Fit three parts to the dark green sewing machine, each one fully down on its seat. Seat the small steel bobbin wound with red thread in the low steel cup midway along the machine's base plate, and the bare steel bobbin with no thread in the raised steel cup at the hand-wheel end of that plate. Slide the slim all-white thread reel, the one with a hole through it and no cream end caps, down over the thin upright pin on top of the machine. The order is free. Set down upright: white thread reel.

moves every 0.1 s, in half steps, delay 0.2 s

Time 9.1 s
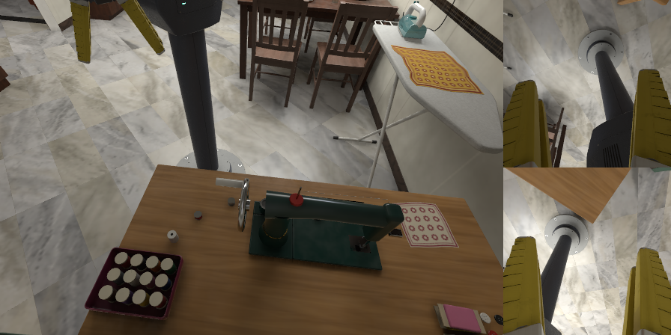C552 R438562370500600500406500466110e354487380 L499553441500600500406500465110e571504488

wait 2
R497500497500502500500
R494502492499504499500
R490504485500506497500
R484504479500508497500
R480506475500510497500
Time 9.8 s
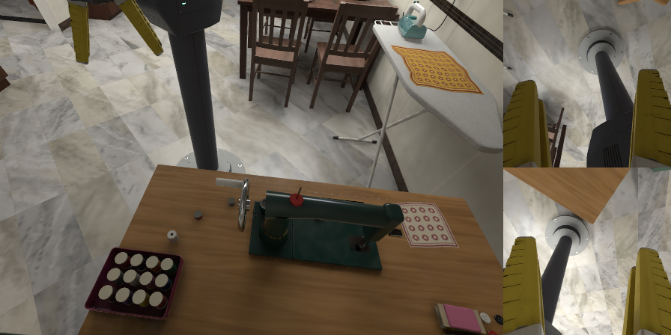C552 R437563369501600500405500467110e353487380 L499553441500600500406500465110e571504488

R477510472499512496500
R474512466499514496500
R471516464499516496500
R470520462500518494500e465546499
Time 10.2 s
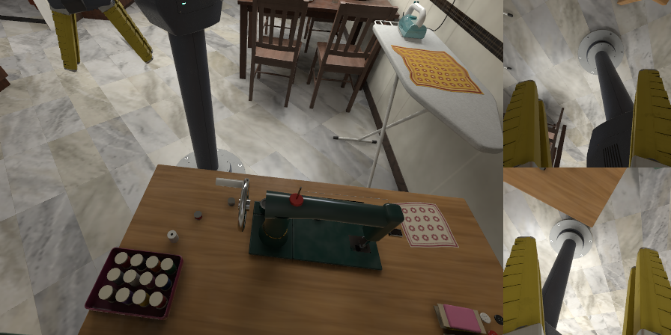C552 R433564363504600499403503475110e348492380 L499553441500600500406500465110e571504488

R468526461500518494500e463556498
R468532461501518496500e467558496
R471536461501518496500e470560496
R475542462503518494500e474564495
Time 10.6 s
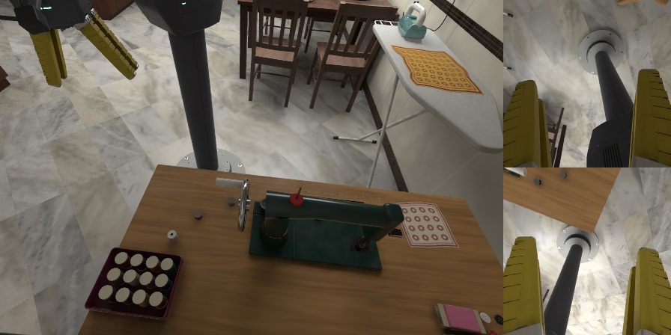C552 R426569355508600499401508487110e340502381 L499553441500600500406500465110e571504488

R478548465504516496500e480568492
R482554466504516499500e487570487
R490558468504516499500e493574485
R497560469504514499500e500574483
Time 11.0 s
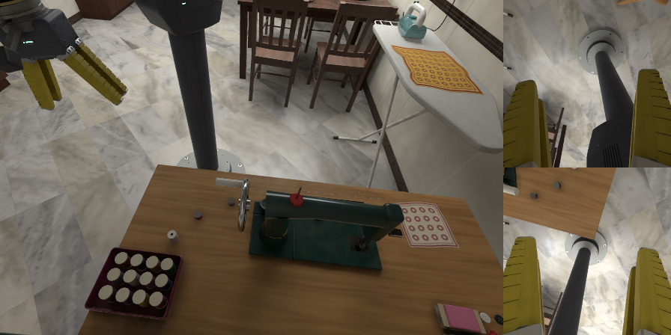C552 R421578348512599501401512500110e335515379 L499553441500600500406500465110e571504488

R504560473503510500500e508572480
R511560477504508501500e515570476
R521560478504508501500e522568474
R527558481503506503500e529564473
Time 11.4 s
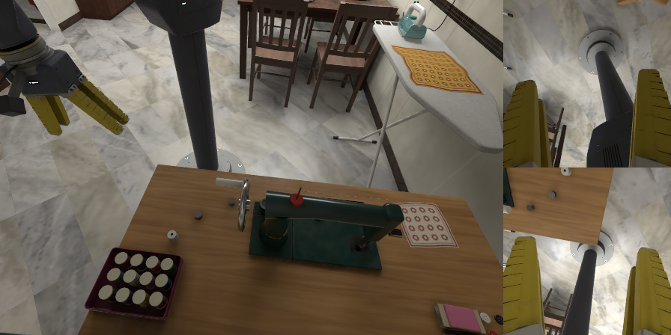C552 R421591341513599504401513509110e334531376 L499553441500600500406500465110e571504488

R531554483501504504500
R537550485500502506500
R539546485500502506500e543544472
R541540487499500504500e545532474
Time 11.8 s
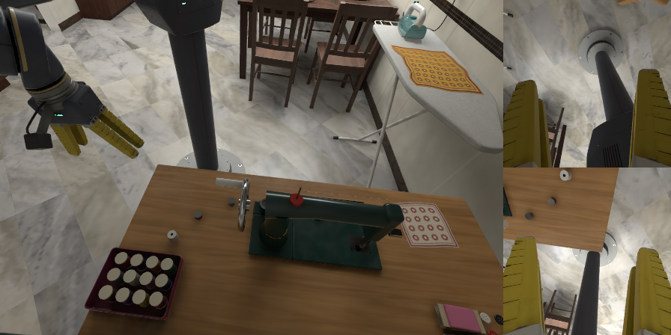C552 R427602337512599506402511514110e340544370 L499553441500600500406500465110e571504488

R542532485497500506500e545524474
R541530489496498507500e546522475
R539524488496498507500e545518477
R537518491496498504500e542514479
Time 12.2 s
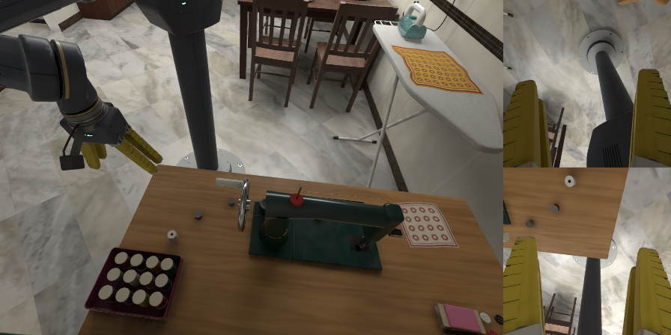C552 R435610334507600506401507514110e350552364 L499553441500600500406500465110e571503488

R534514491496498504500e539508482
R530512492494498506500e535504484
R525508491e531502485
R521506493496500504500
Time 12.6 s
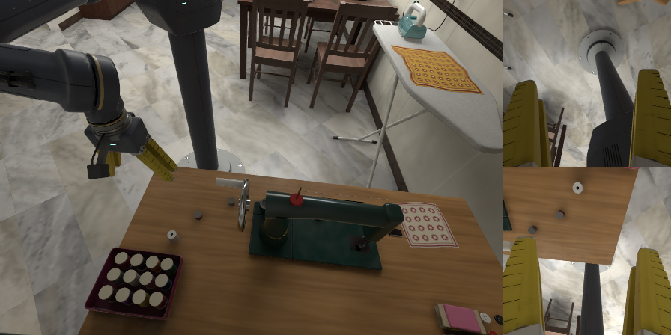C552 R443614332503600503401503512110e359555360 L499553441500600500406500465110e571503488

R515504495
R511502497497498503500
hold
R503500500
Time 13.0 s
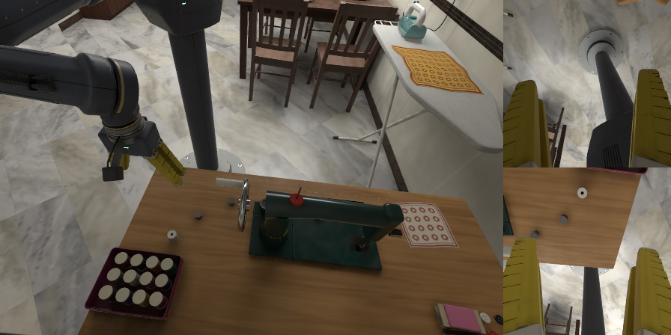C552 R447615331500600501401500512110e364556357 L499553441500600500406500465110e571504488

hold
hold
R500504500500500500460
R501518496500500500460
R503540489500500500460
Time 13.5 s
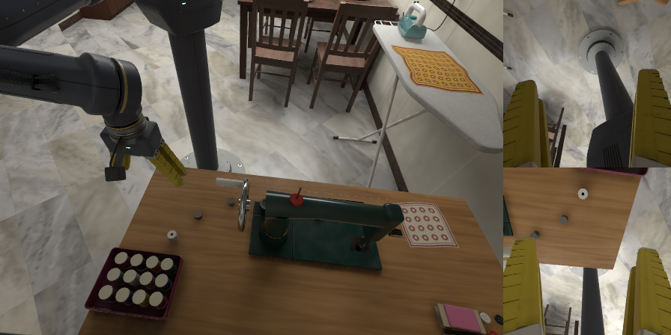C552 R447615331500600500401500511110e365556357 L499553441500600500406500465110e571504488

R505570483
R508592477
R509604473499500499460
R509608473499500499460
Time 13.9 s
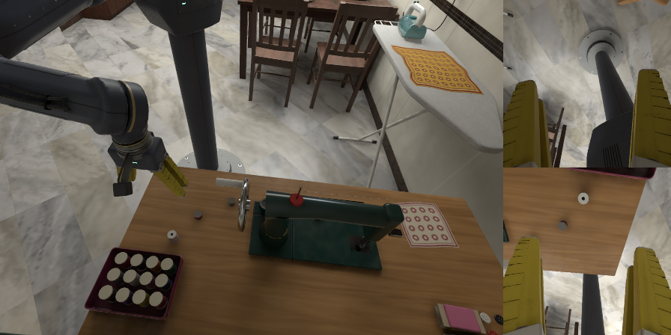C552 R448626328499600501401499511100e367559356 L499553441500600500406500465110e571504488

R508608474499500499463
R508602474
R505582480
R503556486
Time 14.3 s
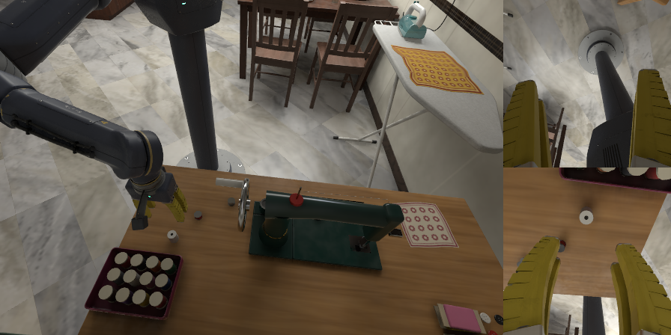C552 R450646323500600501401500511068e373568356 L499553441500600500406500465110e571504488

R501528493
hold
R500500500
hold
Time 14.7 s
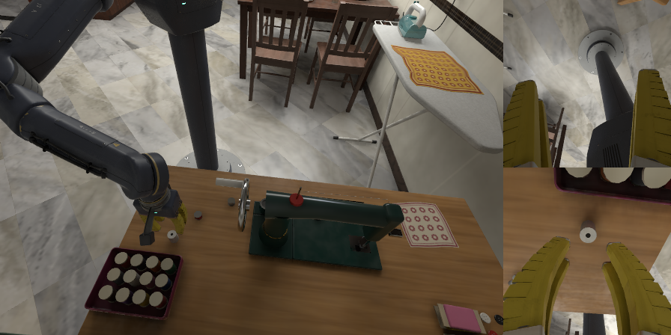C552 R451658320500600501401500511045e377574357 L499553441500600500406500465110e571504488

R499502499500500500485
R500514494
R500528492
R498542490
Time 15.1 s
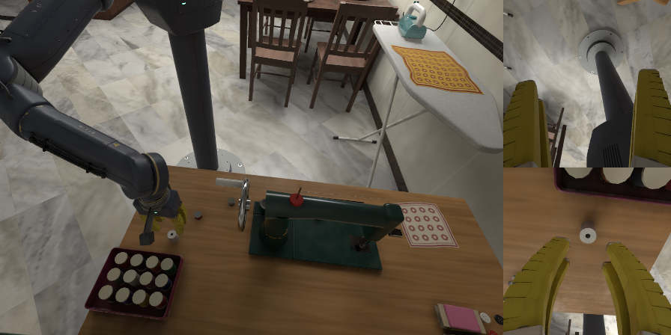C552 R450659320500600500401500511045e376574357 L499553441500600500406500465110e571504488

R498546490
R500542492
R500532494
R497518497
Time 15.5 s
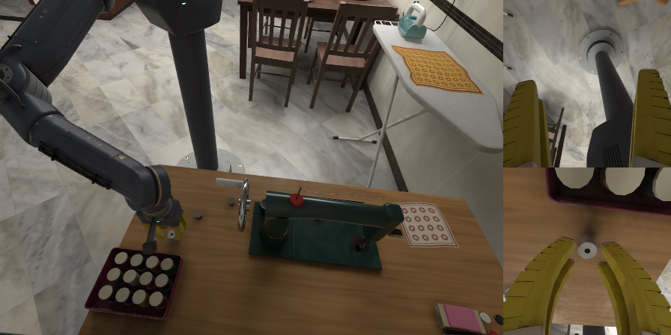C552 R450666318500600501401500511032e379578357 L499553441500600500406500465110e571504488

hold
hold
R500498500499500501475
hold
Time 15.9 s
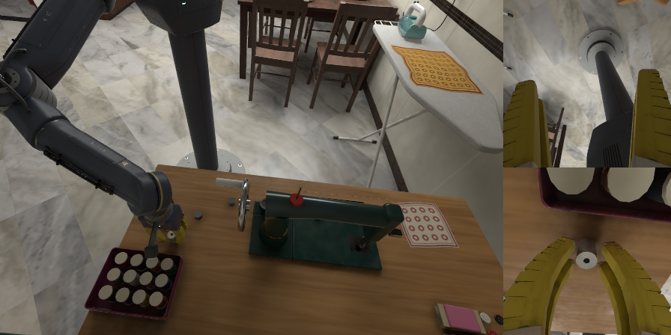C552 R450671317500600501401500511032e380580357 L499553441500600500406500465110e571504488

hold
hold
hold
hold
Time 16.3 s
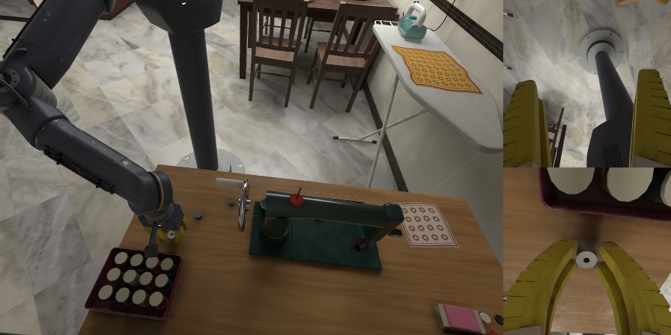C552 R450670317499600500401499511021e380580357 L499553441500600500406500465110e571504488

hold
hold
R500500500501500499496
hold
hold
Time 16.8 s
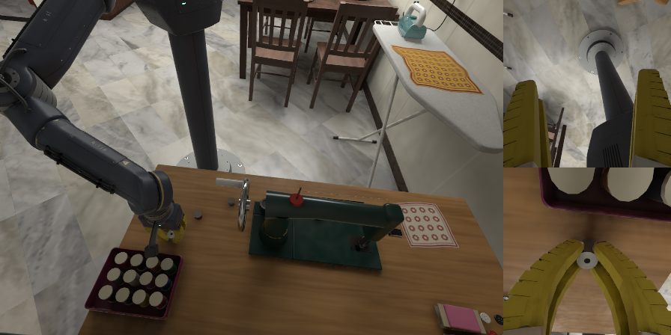C552 R450670317499600500401499511011e380580357 L499553441500600500406500465110e571504488

hold
hold
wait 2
R501476504
R502450510
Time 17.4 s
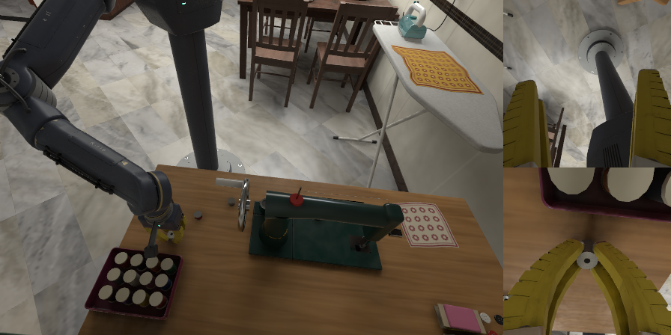C552 R450670317500600500401500511011e380580357 L499553441500600500406500465110e571504488

R502434513
R502442513500500500500
R502464507
R500488503
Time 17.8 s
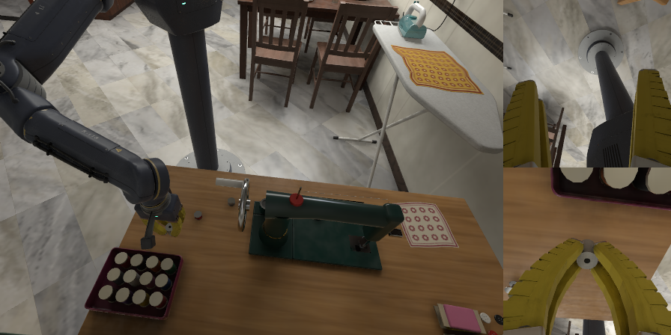C552 R450662319500600500401500511011e377576357 L499553441500600500406500465110e571504488

hold
R500500500
R501496501
R508484500
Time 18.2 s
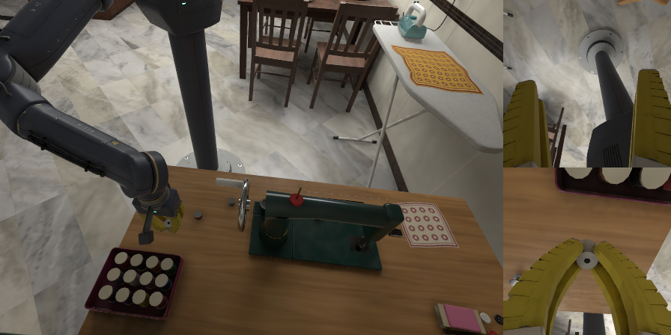C552 R450657320500600500401500511011e376573356 L499553441500600500406500465110e571504488

R520468500
R535446501
R550426503
R558414503
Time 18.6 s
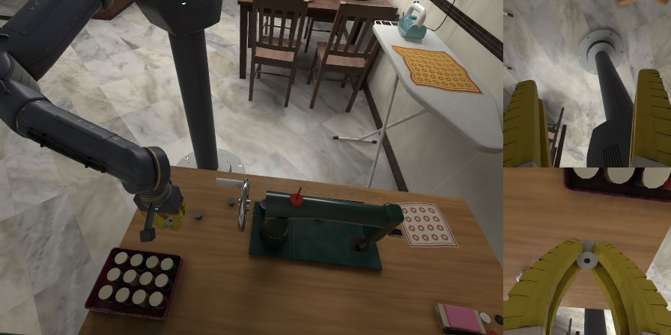C552 R453653320500600500401500511011e377572356 L499553441500600500406500465110e571504488

R564414503
R567418503
R572420503
R574422502
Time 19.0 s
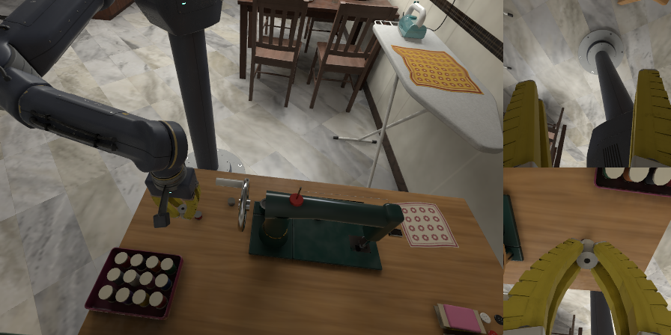C552 R465635320500600500401500511011e384567353 L499553441500600500406500465110e571504488

R576424502
R579428501
R583430503
R586436503
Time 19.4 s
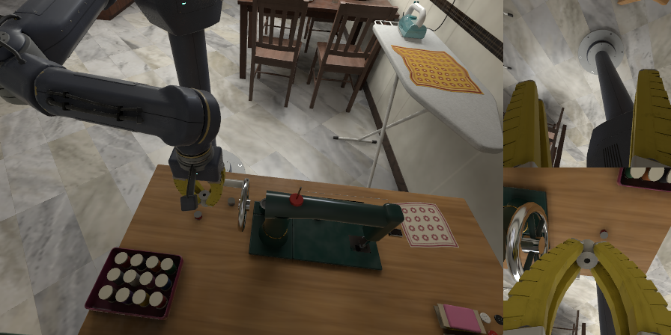C552 R481619321500600500401500511011e397561350 L499553441500600500406500465110e571503488

R588440501
R592444500
R593448501
R598454503
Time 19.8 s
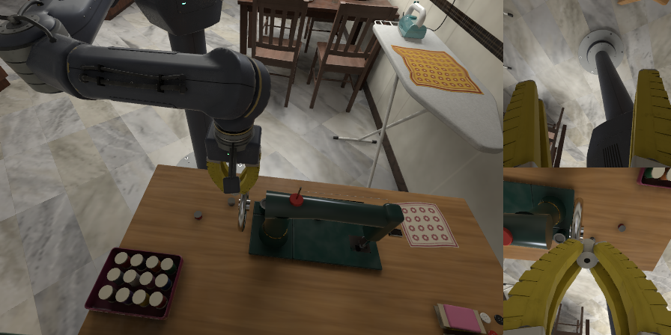C552 R499606321500600500401500511010e415553349 L499553441500600500406500465110e571503488

R599460501e611476526
R602472501
R596486501
R572502500
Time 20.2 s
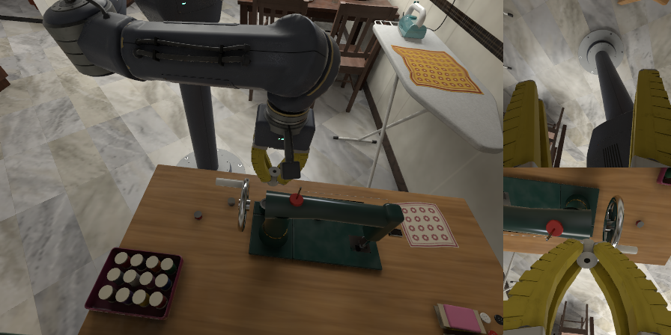C552 R520596321500600501401500511010e437547352 L499553441500600500406500465110e570503488

R542516499
R518516498
hold
hold
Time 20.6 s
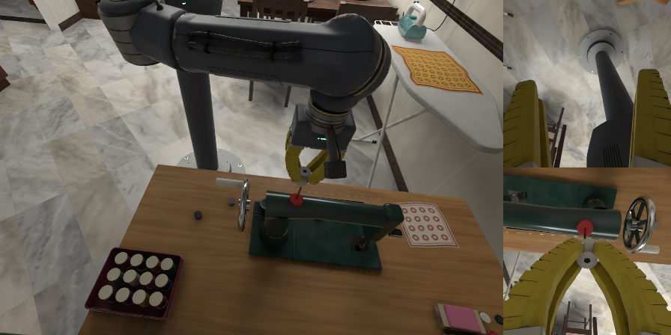C552 R533597321500600500401500511010e456545359 L499553441500600500406500465110e571503488

hold
R499502499
R500506500
R500510497
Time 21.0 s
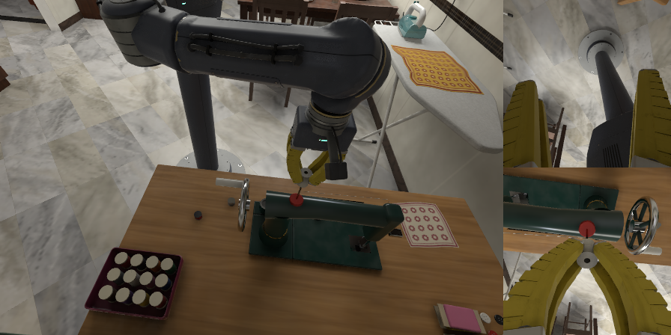C552 R533597321500600500401500511010e456545359 L499553441500600500406500465110e571504488

R500512497
R501510499
R501510499
R500512500
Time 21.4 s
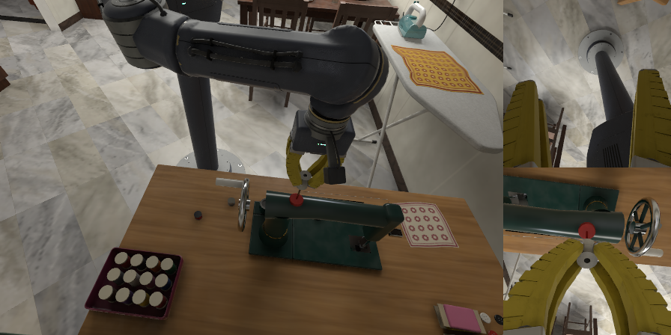C552 R533600320500600500401500511010e456546359 L499553441500600500406500465110e571504488

R499512499
R499510499
R500506500
hold
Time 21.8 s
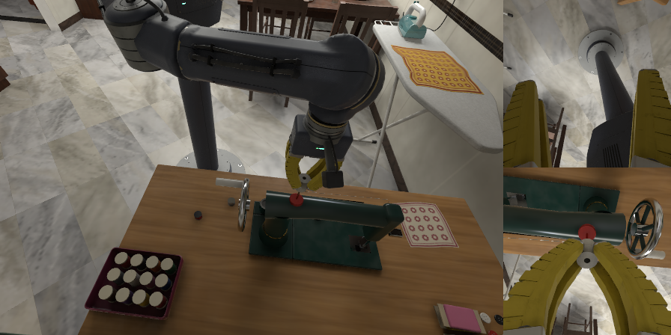C552 R533602320500600500401500511010e456548359 L499553441500600500406500465110e571504488

hold
R500516500
R500532500
R500548500
R500548500
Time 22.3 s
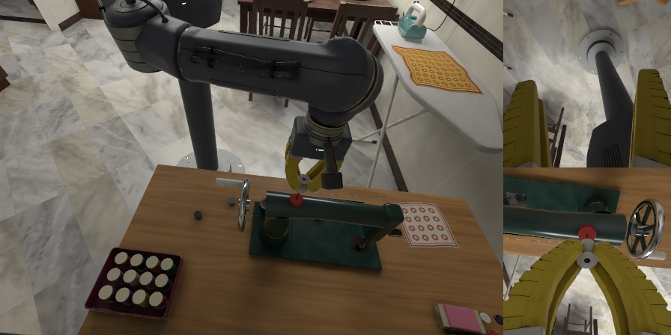C552 R533603320500600500401500511010e456549359 L499553441500600500406500465110e571504488

R500540500
R500526500
R500512500
hold
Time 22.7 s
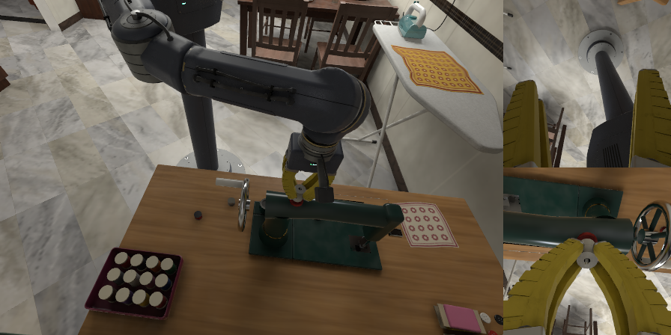C552 R533612320500600500401500511010e457554360 L499553441500600500406500465110e571504488

hold
R500500500
hold
hold
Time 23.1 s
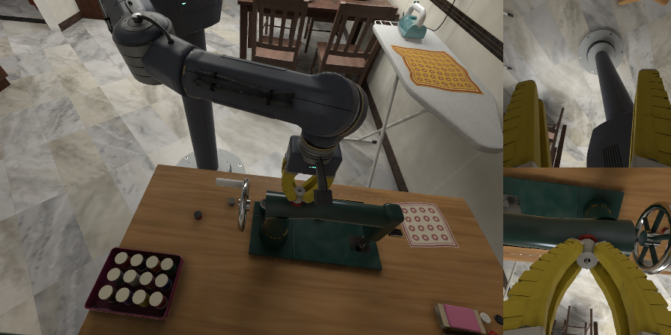C552 R533614320500600500401500511010e457555360 L499553441500600500406500465110e571504488

hold
R500500500500500500522
hold
hold
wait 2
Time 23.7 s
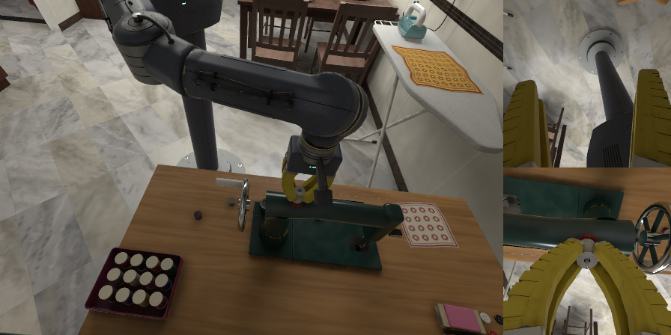C552 R533614320500600500401500511015e457554360 L499553441500600500406500465110e571504488

hold
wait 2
R500484500500500500506
R499466504
R495440523496500501500
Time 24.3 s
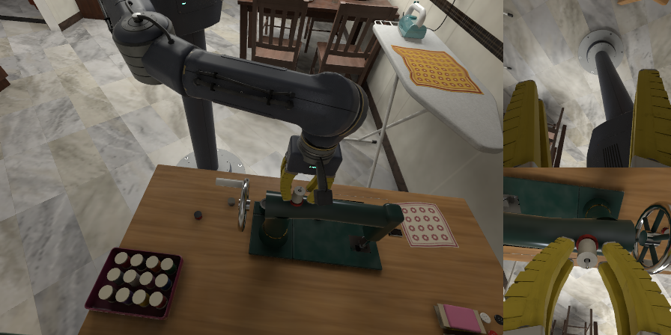C552 R533614320500600500401500511034e457554360 L499553441500600500406500465110e571504488

R488434544493500502500
R474466564490500502500
R459514574490500502500
R449552576490500502500e430546477
